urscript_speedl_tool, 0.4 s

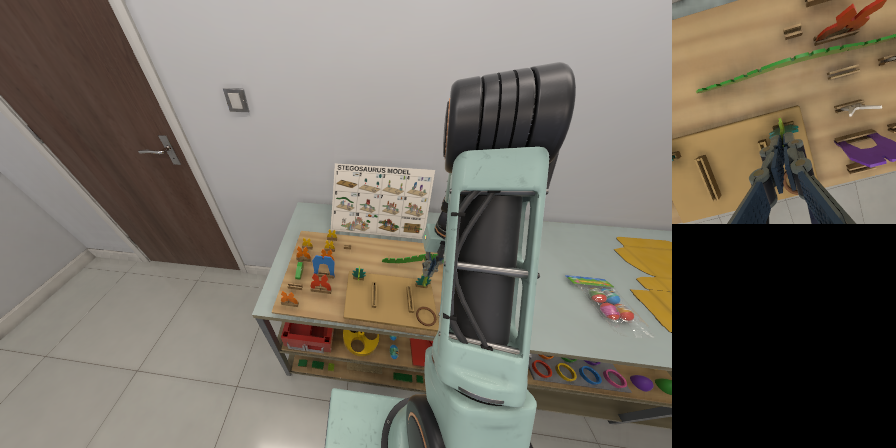R 303 612 434, 1 100 1, 99 -1 -14, 3. Base. Camera 735, 0 68 73, 100 0 0

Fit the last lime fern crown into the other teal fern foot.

speedl(in_tool([-0.003, 0.000, 0.023, 0.00, 0.00, 0.00]), a=5)
rq_move(255)
set_base([0.000, 0.000, 0.000])
